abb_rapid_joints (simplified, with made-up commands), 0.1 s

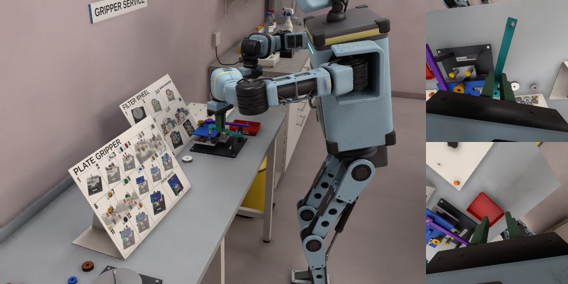R joints 74 61 -66 129 79 -97 112, 346 -266 171, 0 0 -100, -74 -68 0, 35. L joints 94 23 -92 95 -98 86 39, 456 75 137, -1 1 -100, 55 84 0, 13. Torso joints 498. Base. Camera 336 1596 828, 9 -89 -44, -100 -9 -1
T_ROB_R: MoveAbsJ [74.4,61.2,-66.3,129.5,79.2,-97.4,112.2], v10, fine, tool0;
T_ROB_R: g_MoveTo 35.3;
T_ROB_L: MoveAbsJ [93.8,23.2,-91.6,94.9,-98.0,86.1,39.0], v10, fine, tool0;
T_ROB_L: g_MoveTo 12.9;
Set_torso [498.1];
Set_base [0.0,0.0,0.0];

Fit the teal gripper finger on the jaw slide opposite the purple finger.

T_ROB_R: MoveAbsJ [74.5,61.3,-66.2,129.6,79.2,-97.4,112.3], v10, fine, tool0;
T_ROB_L: MoveAbsJ [94.1,19.0,-91.7,92.6,-97.8,86.3,57.5], v200, fine, tool0;
T_ROB_L: g_MoveTo 0.2;
